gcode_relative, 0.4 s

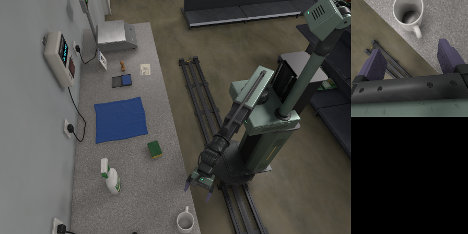R 523 488 1089, 38 49 -78, 79 -61 0, 94. Base. Camera 690 815 2131, -12 -59 -80, -98 20 0

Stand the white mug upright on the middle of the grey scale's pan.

G91 G1 X-0.2 Y-0.2 Z-37.8 A1.0 B-0.7 C0.0 S94.0
